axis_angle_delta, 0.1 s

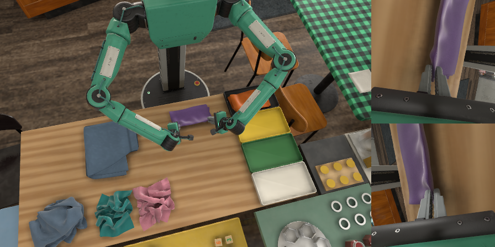R 505 -105 25, -60 34 -72, 77 0 -64, 5. L 503 80 28, -60 -35 -72, -77 0 64, 8. Base. Camera 1034 -239 1293, -39 13 -91, 25 97 3

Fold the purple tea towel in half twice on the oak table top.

right position: 0.0 0.0 0.0; gripper: 0.5
left position: 0.0 0.0 0.0; gripper: 0.6
base: 0.0 0.0 0.0
